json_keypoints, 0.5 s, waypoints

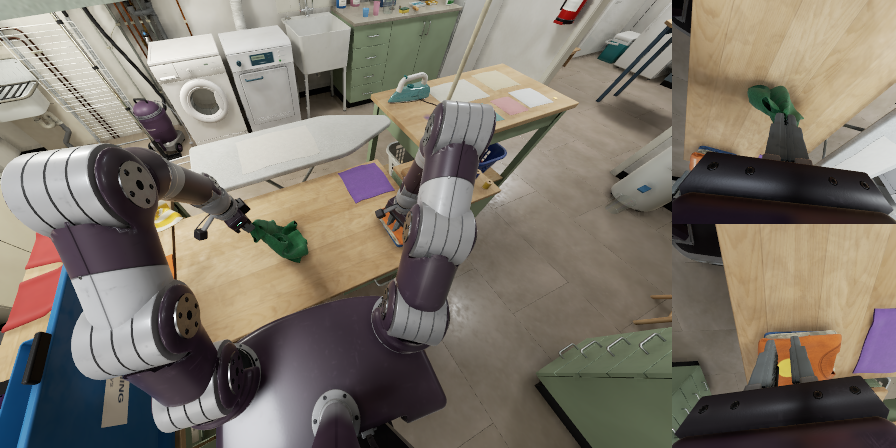R 383 -357 953, 9 1 -100, 95 29 9, 20. L 459 131 1048, 15 -16 -97, 90 44 7, 3. Base. Camera 10 -22 1644, 53 -16 -83, -29 -96 0
{"right": {"points": [372.5, -358.3, 1072.9, 363.7, -363.1, 951.6, 402.2, -351.3, 955.1]}, "left": {"points": [441.2, 151.0, 1164.6, 470.0, 136.4, 1048.4, 449.0, 126.1, 1046.9]}, "base": [0.0, 0.0, 0.000]}

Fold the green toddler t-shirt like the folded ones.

{"right": {"points": [372.6, -358.3, 1072.7, 363.9, -363.2, 951.4, 402.4, -351.4, 954.9]}, "left": {"points": [432.2, 200.2, 1194.6, 462.5, 176.9, 1080.3, 441.4, 170.6, 1078.2]}}
